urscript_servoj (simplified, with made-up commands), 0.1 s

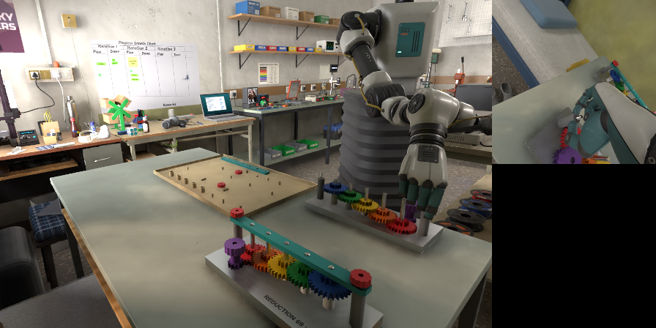R joints 41 -8 53 -27 -62 33, 656 -201 883, -1 -3 -100, 91 -41 1, 5, tips 17 32 107, 18 59 108, 6 45 63, -10 43 57, -22 42 51. Torso joints 405. Base. Camera 1187 -521 1160, -95 -5 -30, -4 100 -3
servoj([0.7138, -0.1384, 0.9312, -0.4685, -1.0867, 0.5775])
rq_move(242)
set_thumb([0.017, 0.032, 0.107])
set_index([0.018, 0.059, 0.108])
set_middle([0.006, 0.045, 0.063])
set_ring([-0.010, 0.043, 0.057])
set_little([-0.022, 0.042, 0.051])
set_torso([0.405])
set_base([0.000, 0.000, 0.0000])

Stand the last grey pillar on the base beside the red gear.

servoj([0.7085, -0.1378, 0.9317, -0.4687, -1.0821, 0.5791])
rq_move(252)
set_thumb([0.017, 0.033, 0.106])
set_index([0.019, 0.054, 0.106])
set_ring([-0.010, 0.043, 0.056])
set_little([-0.021, 0.042, 0.051])
set_base([0.000, 0.000, 0.0003])
